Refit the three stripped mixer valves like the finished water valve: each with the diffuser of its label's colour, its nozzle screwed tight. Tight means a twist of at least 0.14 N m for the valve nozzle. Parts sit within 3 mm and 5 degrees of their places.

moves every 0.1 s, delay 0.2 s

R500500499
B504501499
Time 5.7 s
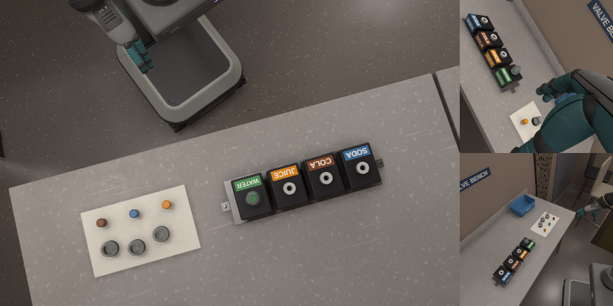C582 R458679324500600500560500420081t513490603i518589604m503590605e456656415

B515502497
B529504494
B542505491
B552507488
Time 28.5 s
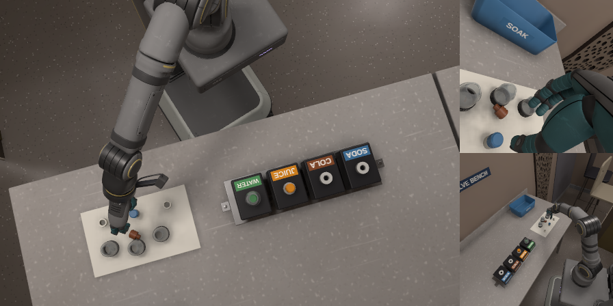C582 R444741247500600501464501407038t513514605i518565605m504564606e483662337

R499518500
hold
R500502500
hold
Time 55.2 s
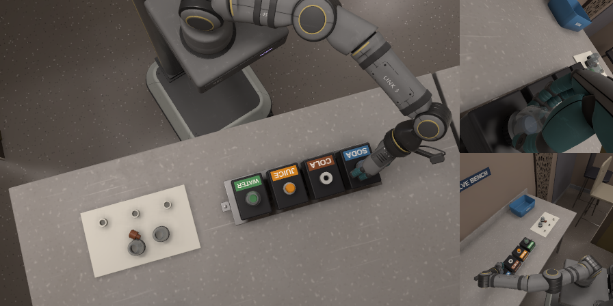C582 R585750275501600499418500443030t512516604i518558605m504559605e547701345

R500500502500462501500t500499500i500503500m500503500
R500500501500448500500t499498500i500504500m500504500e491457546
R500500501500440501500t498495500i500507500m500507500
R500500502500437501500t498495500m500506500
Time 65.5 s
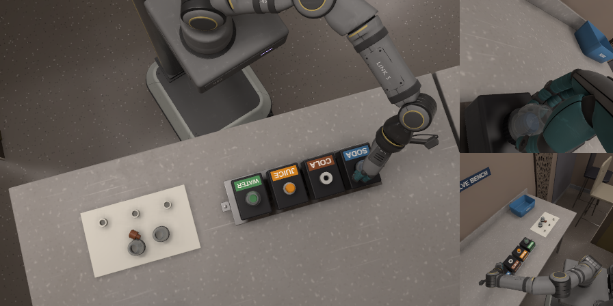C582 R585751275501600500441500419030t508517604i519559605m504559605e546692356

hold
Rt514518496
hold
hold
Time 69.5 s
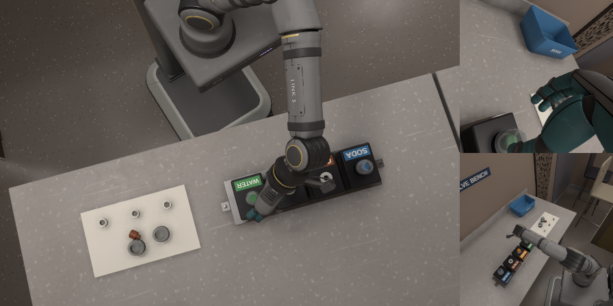C582 R519732252500600501434501425053t512507604i518572605m503572605e526669350

R442500480
R442500480500502500500
R441500479500502501500
R442500479500503501500
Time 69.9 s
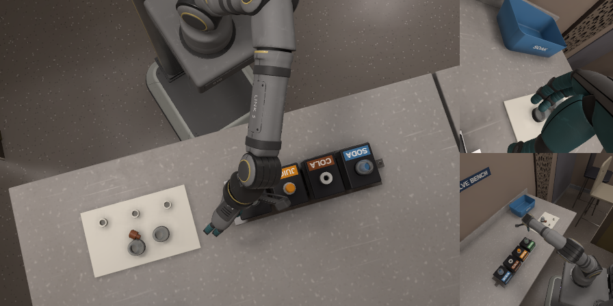C582 R497732245500600500432500427053t512507604i518572605m503572605e519668343

R442500479
R442500479499502500500
R442500480499502500500
R442502480499502500500
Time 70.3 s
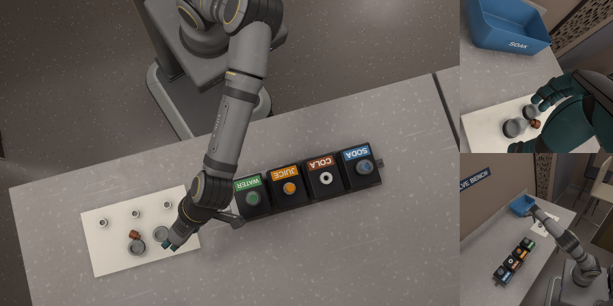C582 R475732237500600501430500429053t512507604i518572605m503572605e512670333

R444508480500502500500
R448517482500502500500
R458527485
R471533490
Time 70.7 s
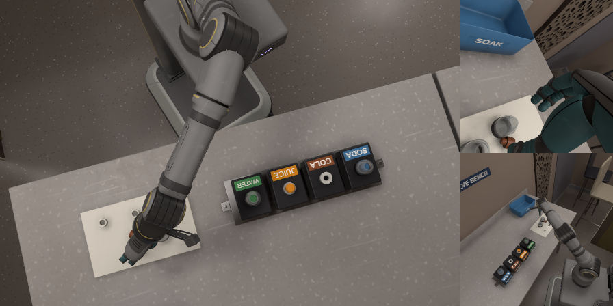C582 R453734229500600501428501431053t512507604i518572605m503572605e502674322

R485533494
R494529498
R498520499
R500510500
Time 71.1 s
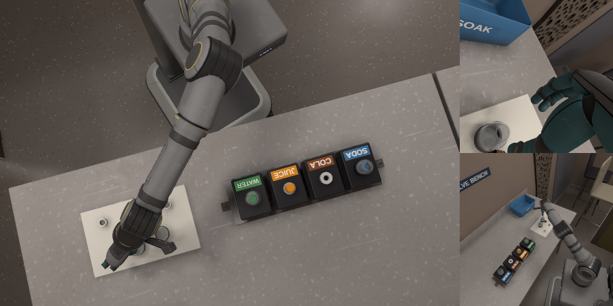C582 R443746226500600501427501431053t512507604i518572605m503572605e495681314

hold
R501500500
hold
hold
hold
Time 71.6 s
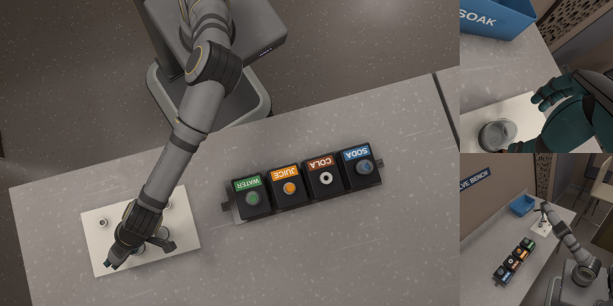C582 R443749225500600501427500431053t512507604i518572605m503572605e495683313

hold
R501500500
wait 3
R501506500
R501513500
R502520500
R501524500
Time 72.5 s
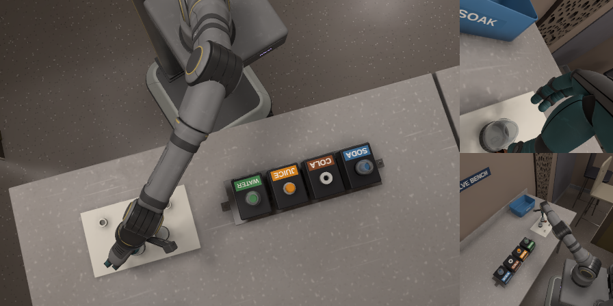C582 R443750225500600501427500431053t512507604i518572605m503572605e495683313

R501525500
R500523500t500504500i500497500m500497500
R500518500t500506500i500495500m500495500
R500513500i500495500m500495500
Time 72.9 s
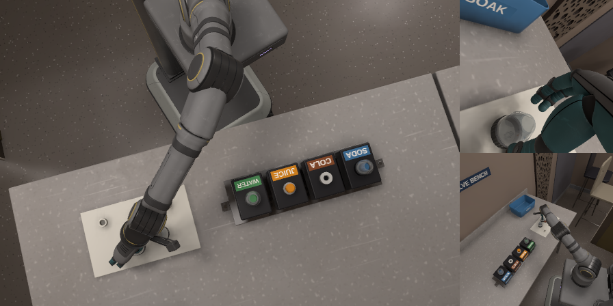C582 R444759225500600501427500431053t512507604i518572605m503572605e495686311

R500507500t500505500i500495500m500495500
Rt500504500i500495500m500495500
Rt500504500i500495500m500495500
Rt500504500i500495500m500494500
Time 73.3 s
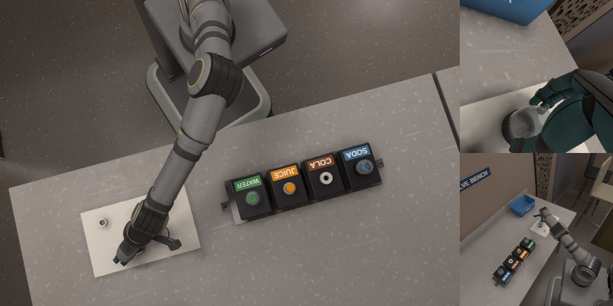C582 R444764225500600501427500431042t512512604i518566605m503566606e495688309

Rt500504500i500495500m500494500
R500500500t500501500i500495500m500494500
Rt500502500i500499500m500499499
Rt501509499i500497499m500498499
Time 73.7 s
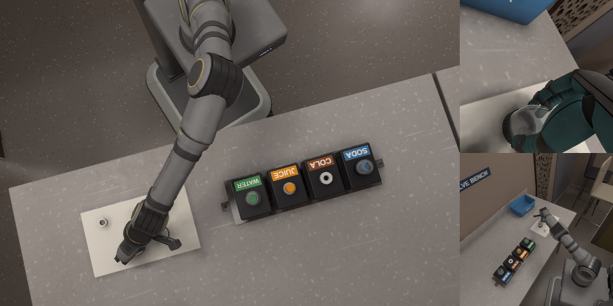C582 R444764225500600501427500431033t513515604i518561605m503560606e495688309

Rt501515497i499494498m500497498
Rt501515497
Rt501514497i499491498m501494498
hold
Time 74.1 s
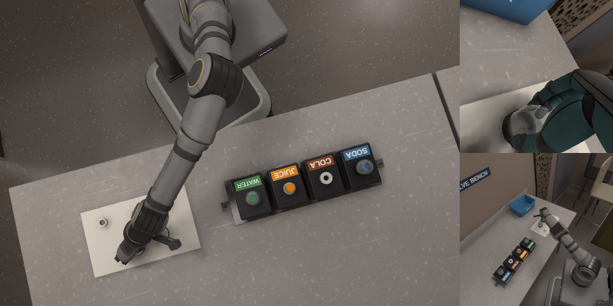C582 R444764225500600501427500431031t513517604i518560605m503560605e495688309

hold
R500491500
R500481500
R500469500500497500500
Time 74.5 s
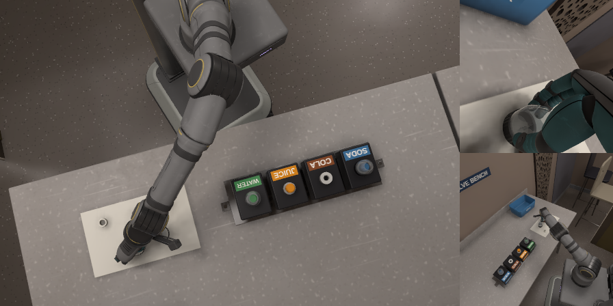C582 R444765225500600501427500431030t513517604i517559605m504560605e495688309

R501462500500492500500
R503462501500486500500
R504465502500482500500
R507470503500480500500
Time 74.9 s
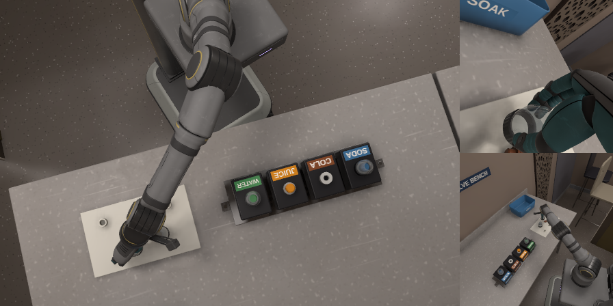C582 R444755225500600501430500428030t513517604i517559605m504560605e494684312

R509472503500479500500
R512475504500479500500
R514476506500479500500
R518479507500479499500
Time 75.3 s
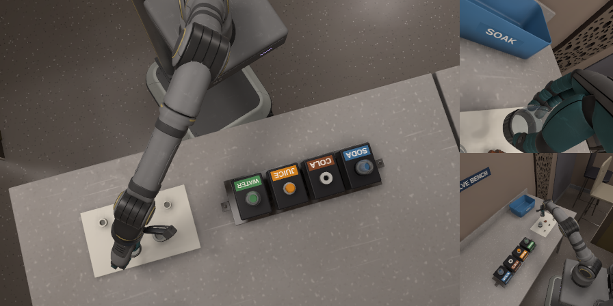C582 R446743226499600500450500413030t513517604i517559605m504560605e489675319

R520482508500479499500
R522485508500480499500
R524488509500480500500t500514497i500492498
R525491509500479500500
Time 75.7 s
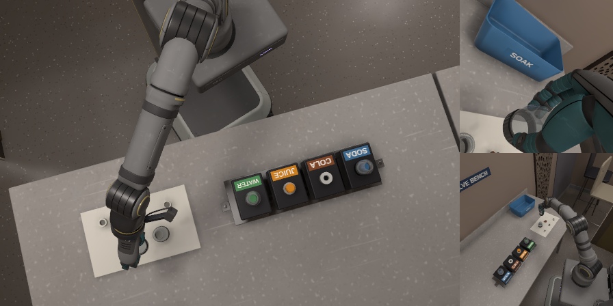C582 R452735229499600500476500403030t513517604i517559605m504560605e484669326

R525494510501479500500
R526496510501479499500
R527498510500479499500
R526499510500479499500
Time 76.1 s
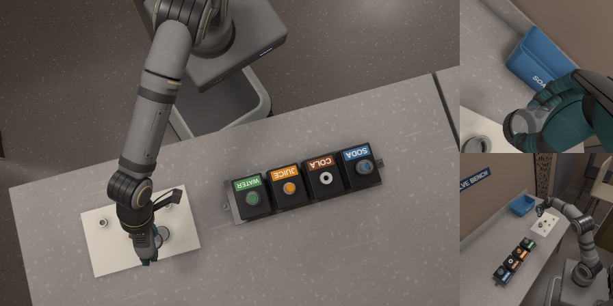C582 R461731233499600500503500400030t513517604i518559605m504560605e482665331

R526500510500480500500
R526500510500480500500
R526500510500479500500
R526500510501479499500
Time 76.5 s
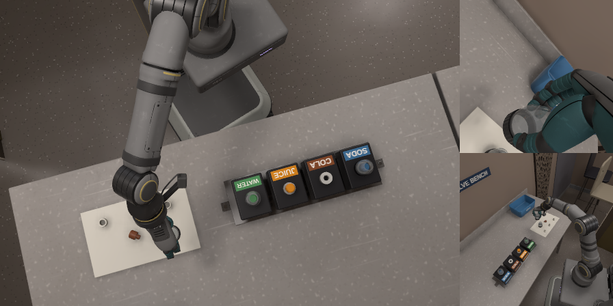C582 R471731236499600500530500404030t512517604i518559605m504560605e481664334

R526500509501479499500
R527500509501479500500
R526500510500479500500
R526499510500479500500
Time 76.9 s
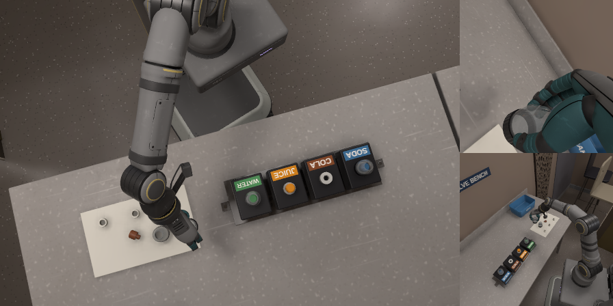C582 R481731240500600500554500416030t512517604i518559605m504560605e480663335

R526499510500480499500
R526500510500480499500
R526500510500480500500
R526500510501479500500
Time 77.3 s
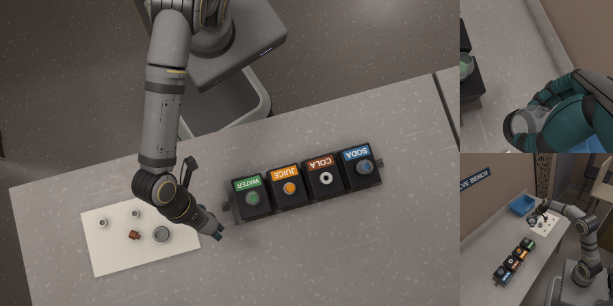C582 R491730244499600499575500434030t512517604i518559605m504560605e480664334

R526500510501479500500
R526500509500479500500
R526500510500479500500
R527500510500479500500
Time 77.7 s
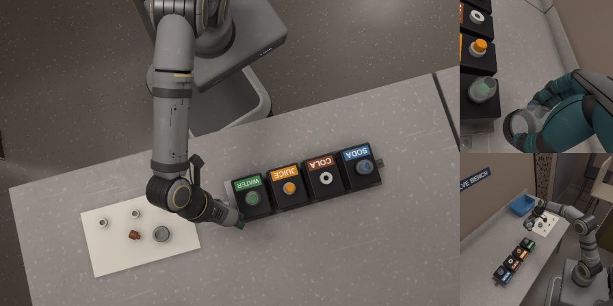C582 R501731248500600500590500457030t512517604i518559605m504560605e481665332

R526500510501479499500
R526500509501480499500
R526500509500480500500
R526500510500480500500e510506491
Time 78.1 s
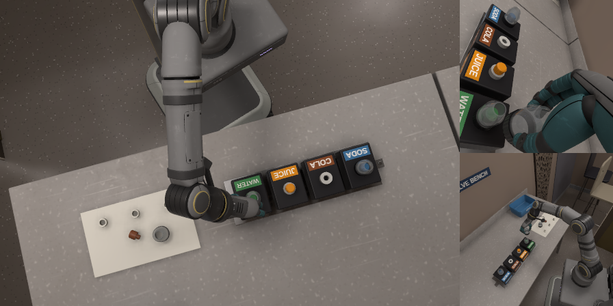C582 R511731252500600500599500483030t512517604i518559605m504560605e482666330

R526500510500479500500
R526500510500479500500
R527500510500479500500
R528501511500480499500
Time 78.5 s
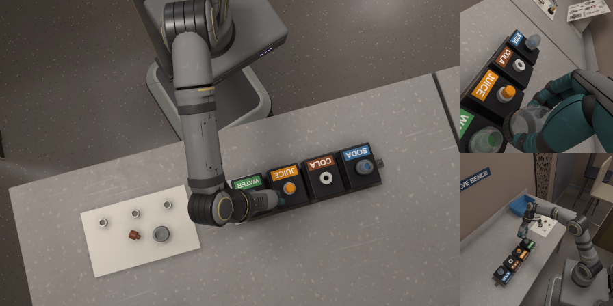C582 R521731256500600500599500510030t512517604i518559605m504560605e486669326

R529505511500480499500
R529513511500484500500
R527520510500488500500
R519522507
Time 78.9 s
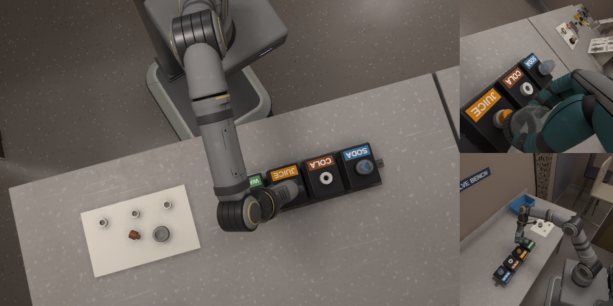C582 R532731260501600500593499536030t512517604i518559605m504560605e489672322

R509520504
R503513501500500500500
hold
R500501500
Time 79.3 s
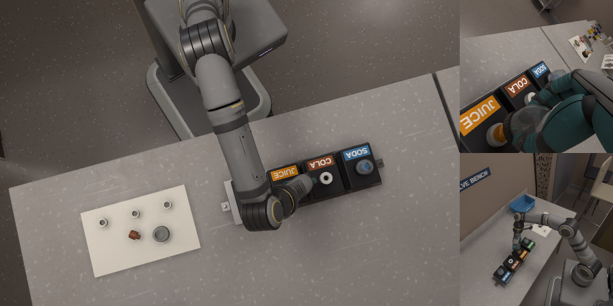C582 R539739263501600500589500546030t512517604i518559605m504560605e492674320

hold
hold
R499504500
R498508500
R498512500
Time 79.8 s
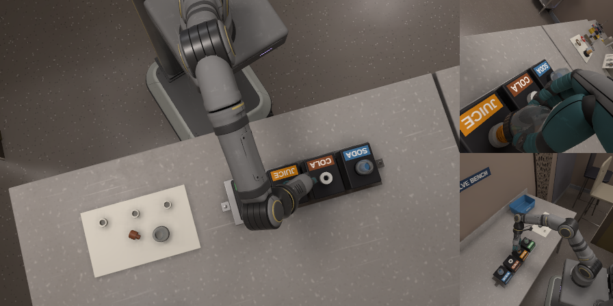C582 R540741263501600500589500546030t512517604i518559605m504560605e492675320

R498513500
R499513500
R499511500
R500510500
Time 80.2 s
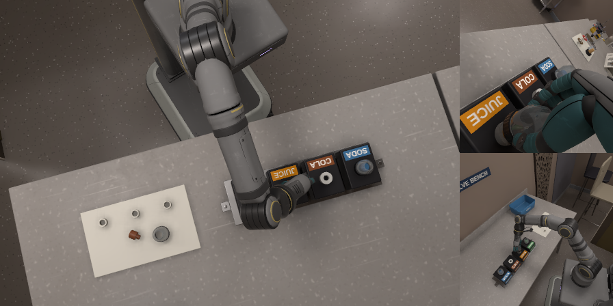C582 R539745263501600500589499546030t512517604i518559605m504560605e492675319

R500508499
R500507499
R500505500
hold
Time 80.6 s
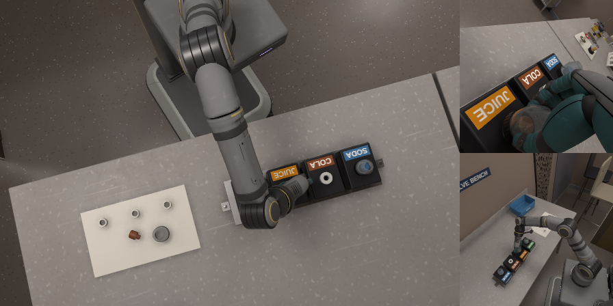C582 R539749263501600500589500546030t512517604i518559605m504560605e492676318

hold
hold
R500501500500515500500t502516496i500491498m499494498
R500501500500531500500i500490498m499493499
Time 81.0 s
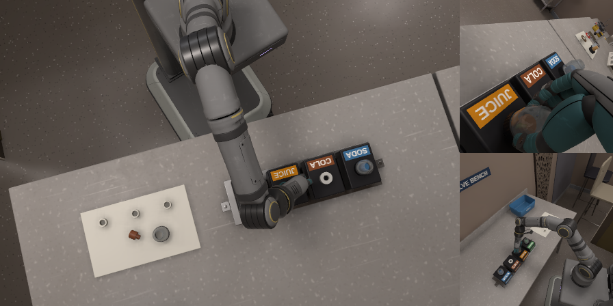C582 R539750263501600500589500546030t512517604i518559605m504560605e492677317

R500501500500547500500t502517496
R500501499500556500500m500494499
R500501499500562500500
R500501499500562500500
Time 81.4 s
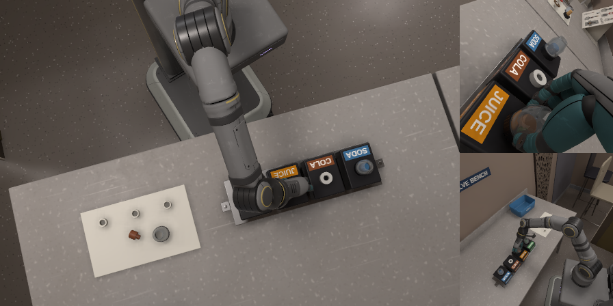C582 R539750263500600500600500505029t512517604i518559605m502560606e490671324

R499501499500556500500
R498501499500549500500
R498502499500543500500
R499502499500539500500
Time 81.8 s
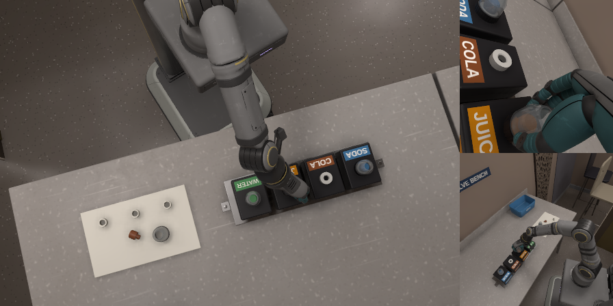C582 R539750263500600500576500435029t513518604i519560605m502560606e493662338

R499502499500536500500
R499502499500535500500e535503518
R498502499500537501500
R498502499500543501500e547513519
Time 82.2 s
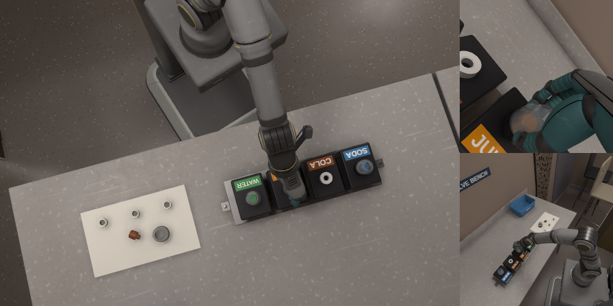C582 R540750263501600500534500406029t514518604i519560605m502560606e502660346

R498501499500550502500
R497501498500556502500
R497501499500560502500
R497501499500563501500t499516496m501493498
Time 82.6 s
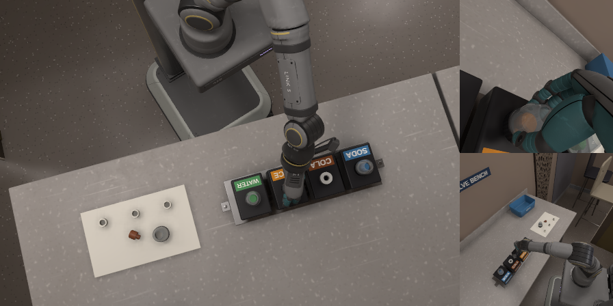C582 R539750263501600500478501403029t514518604i519560605m503560606e518664353

R497501500500563501500
R498501500500557501500
R498501501501547501500t499514497i499493498m500496499
R498501501501530501500t500505499i500497499m500498499
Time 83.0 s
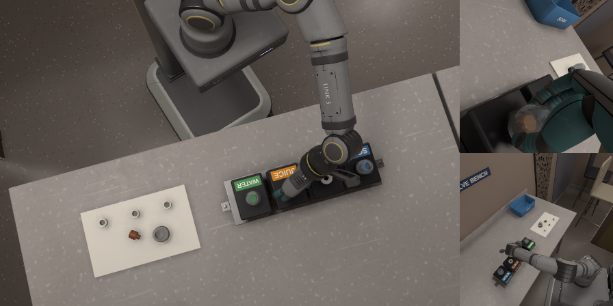C582 R539750262501600500414500448029t514517604i519559605m503559605e535678351

Rt501500500i500501500m500501500
R499501501501493500500t501499500i500502500
R499500500500475500500t501499500i500503500m500502500
R499500500500458500500t500499500i500503500m500503500
